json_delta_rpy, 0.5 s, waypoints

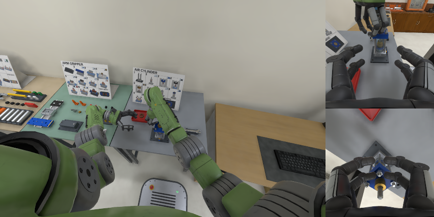R 496 118 148, 0 0 -100, 70 -72 0, 15, tips 18 -16 131, 18 15 131, -18 16 131, -18 -16 130. L 461 259 159, 0 -97 -26, -100 0 0, 72, tips 18 44 147, 18 -44 147, -18 -43 147, -18 44 146. Base. Camera 107 13 843, 58 8 -81, 14 -99 0

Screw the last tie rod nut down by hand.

{"right": {"position": {"x": -5.3, "y": 3.2, "z": 0.2}, "rotation": {"roll": 0.0, "pitch": -0.2, "yaw": 19.9}, "thumb": {"thumb_x": 0.0, "thumb_y": 0.1, "thumb_z": 0.0}, "index": {"index_x": 0.0, "index_y": 0.1, "index_z": -0.1}, "middle": {"middle_x": 0.0, "middle_y": 0.1, "middle_z": -0.6}, "ring": {"ring_x": 0.0, "ring_y": 0.5, "ring_z": 0.0}}, "left": {"position": {"x": -0.2, "y": -0.2, "z": 0.1}, "thumb": {"thumb_x": 0.0, "thumb_y": -0.1, "thumb_z": 0.0}, "index": {"index_x": 0.0, "index_y": -0.1, "index_z": 0.0}, "middle": {"middle_x": 0.0, "middle_y": -0.3, "middle_z": 0.0}, "ring": {"ring_x": 0.0, "ring_y": -0.4, "ring_z": 0.8}}, "base": {"forward": 0.0, "left": 0.1, "turn_left": 0.0}}
